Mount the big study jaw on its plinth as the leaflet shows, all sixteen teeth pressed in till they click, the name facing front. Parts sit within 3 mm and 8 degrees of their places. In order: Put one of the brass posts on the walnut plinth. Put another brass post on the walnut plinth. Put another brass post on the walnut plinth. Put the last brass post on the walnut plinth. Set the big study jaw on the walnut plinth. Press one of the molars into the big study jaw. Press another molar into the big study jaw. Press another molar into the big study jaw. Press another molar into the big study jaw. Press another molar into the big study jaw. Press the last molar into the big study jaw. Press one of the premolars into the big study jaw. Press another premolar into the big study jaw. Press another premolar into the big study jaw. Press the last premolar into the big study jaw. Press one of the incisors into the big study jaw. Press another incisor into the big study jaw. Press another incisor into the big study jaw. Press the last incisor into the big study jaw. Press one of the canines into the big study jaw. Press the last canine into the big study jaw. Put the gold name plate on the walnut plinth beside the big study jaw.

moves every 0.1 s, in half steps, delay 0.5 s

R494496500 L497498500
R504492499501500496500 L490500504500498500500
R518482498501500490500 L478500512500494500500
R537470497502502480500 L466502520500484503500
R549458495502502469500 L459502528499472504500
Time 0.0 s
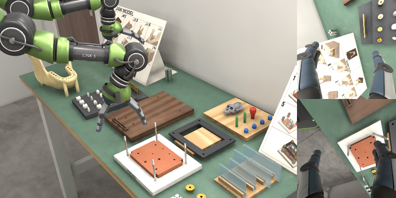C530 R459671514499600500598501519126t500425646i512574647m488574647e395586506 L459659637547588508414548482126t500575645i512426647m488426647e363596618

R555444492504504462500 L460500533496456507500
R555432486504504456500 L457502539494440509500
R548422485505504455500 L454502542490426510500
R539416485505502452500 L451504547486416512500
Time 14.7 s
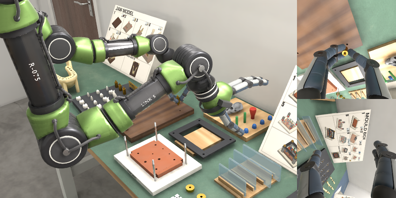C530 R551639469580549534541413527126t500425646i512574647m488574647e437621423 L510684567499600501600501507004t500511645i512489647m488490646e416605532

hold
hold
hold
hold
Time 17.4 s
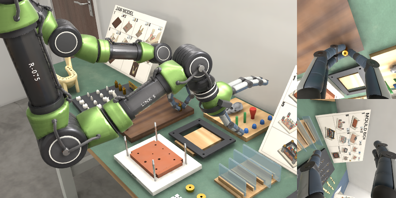C530 R551639469580549534541413527126t500425646i512574647m488574647e437621423 L510692567498600502600502507004t500511645i512489647m488490646e420602534

hold
L496502499499500501500t500497499m500502500
Lt500499500i500501500m500501500
L497500500t500501500i500499500m500499500
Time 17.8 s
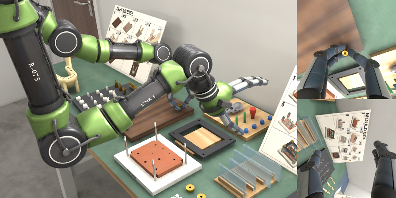C530 R551639469580549534541413527126t500425646i512574647m488574647e437621423 L510692567498600502600502507004t500511645i512489647m488490646e420602534

L497500500500500500500t500502500i500497500m500498500
Lt500504500i500496500m500496500
Lt500504500i500495500m500495500
Lt500506500i500494500m500493500
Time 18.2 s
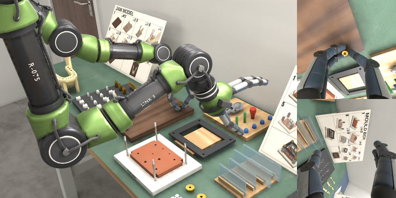C530 R551638469580549534541413527126t500425646i512574647m488574647e437621423 L510692567498600502600502507004t500511645i512490646m488490646e421602534

Lt500505500
hold
Lt500502500
hold
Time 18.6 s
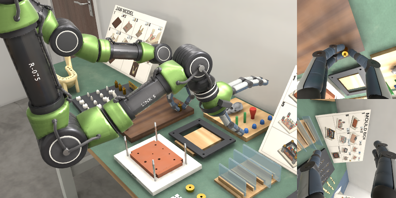C530 R551639469580549534541413527126t500425646i512574647m488574647e437621423 L510692567497600502600503507011t500514645i512486647m488487646e421602534

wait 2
L496496499
L496492499
L496482499
L494470500
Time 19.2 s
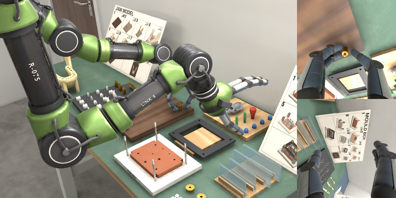C530 R551639469580549534541413527126t500425646i512574647m488574647e437621423 L510692567497600502600503507021t500519645i512481647m488481647e421602534

L490456504
L480444512500496500500
L461436529500492500500
L439436549500486500500
L418446565499482499500
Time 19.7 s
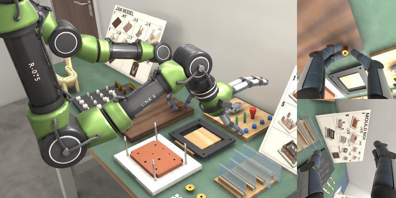C530 R551639469580549534541413527126t500425646i512574647m488574647e437621423 L510690567497600502600503507021t500520645i512481647m488481647e419603533

L405458575499478499500
L397472581500476500500
L394480584500476500500
L393488585500476500500
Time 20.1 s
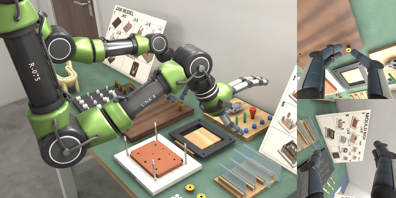C530 R551639469580549534541413527126t500425646i512574647m488574647e437621423 L505680571498600502599502511021t500520645i512481647m488481647e412608532

L391496587500476500500
L393502585500474500500
L395510582500476500500
L402516575501476499500
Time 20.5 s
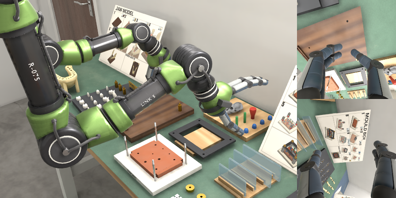C530 R551638469580549534541413527126t500425646i512574647m488574647e437621423 L491675583498600501597501522021t500520645i512481647m488481647e403612532

L412520568503480500500
L423526559503484500500
L434530548501488501500
L451534536500492500500
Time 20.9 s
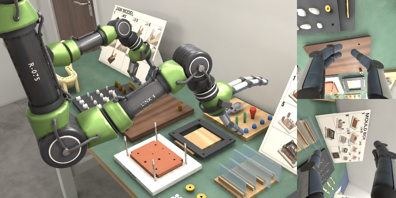C530 R551638469580549534541413527126t500425646i512574647m488574647e437621423 L471675599499600500593501538021t500520645i512481647m488481647e392615533

L466534523
L482530513
L493522504501498501500
L499512501
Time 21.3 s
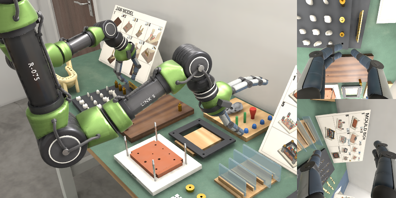C530 R551638469580549534541413527126t500425646i512574647m488574647e437621423 L458679610499600501588500547021t500520645i512481647m488481647e387616534

hold
hold
L499500499
hold
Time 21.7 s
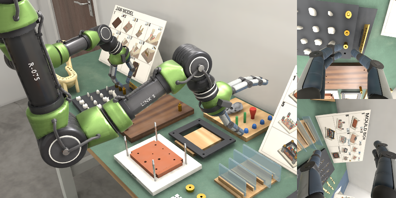C530 R551638469580549534541413527126t500425646i512574647m488574647e437621423 L453684613499600500587501549021t500520645i512481647m488481647e387616536

hold
hold
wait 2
L500498497
hold
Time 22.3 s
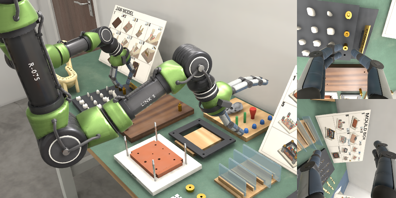C530 R551638469580549534541413527126t500425646i512574647m488574647e437621423 L454685613499600501587501549021t500520645i512481647m488481647e387616536

L500496497
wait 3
L500512497
L501524496500502500500
L501532496
L501532499
L500526500
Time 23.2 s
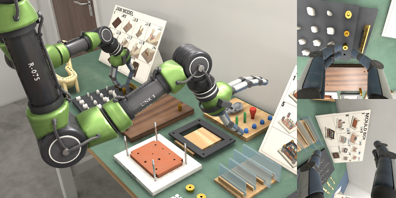C530 R551638469580549534541413527126t500425646i512574647m488574647e437621423 L454685613499600501587501549021t500520645i512481647m488481647e387616536

L500518500
L499510499
hold
hold
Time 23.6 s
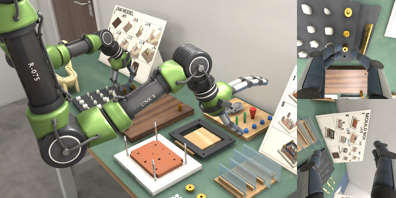C530 R551638469580549534541413527126t500425646i512574647m488574647e437621423 L454689613498600501587501549021t500520645i512481647m488481647e388616536

hold
Lt500496500i500504500m500504500
Li500505500m500505500
Lt500495500i500505500
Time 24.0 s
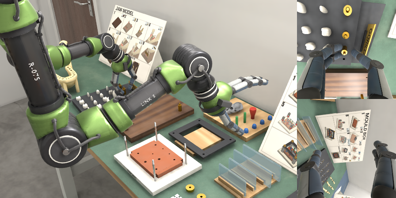C530 R551638469580549534541413527126t500425646i512574647m488574647e437621423 L454692613499600501587501549021t500520645i512481647m488481647e388615537

Lt500495500i500505500m500505500
Lt500495500i500505500m500505500
Lt500495500i500505500m500505500
Lt500495500i500505500m500505500
Lt500501500i500500499m500505500
Lt500498499i500503498m500502499
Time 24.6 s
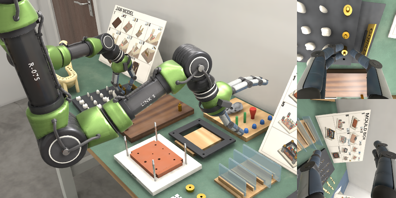C530 R551638469580549534541413527126t500425646i512574647m488574647e437621423 L454692613499600501587501549013t500516645i512485647m488485647e388615537

Lt500495497i500505497m500503498
Lt500495498i500504499m500500499
hold
Lt500497499m500501499
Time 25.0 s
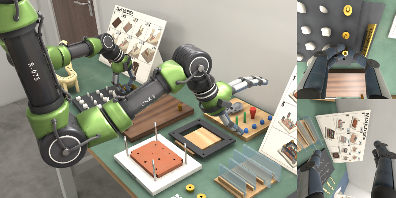C530 R551638469580549534541413527126t500425646i512574647m488574647e437621423 L454692613499600501587501549005t500511646i512489648m488490647e388615537

Lm500502499
hold
hold
L500496497
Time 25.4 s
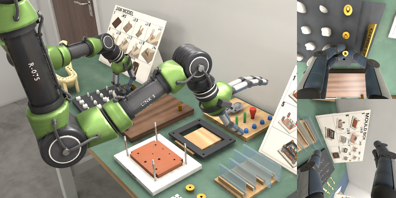C530 R551638469580549534541413527126t500425646i512574647m488574647e437621423 L454693613499600501587501549004t500511645i512489646m488491646e388615537

L500492497
L499480496t500497499m500503499
L500466494
L500454486i500504498
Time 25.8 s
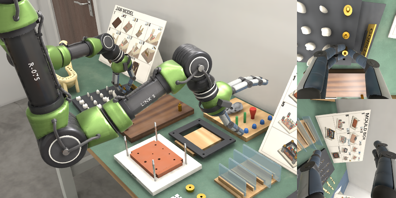C530 R551638469580549534541413527126t500425646i512574647m488574647e437621423 L454692613499600501587501549004t500511645i512489647m488490646e388615537

L504448473500504500500
L509448445500510500500t500496498i500505498
L514450416500516500500
L519456394500522500500
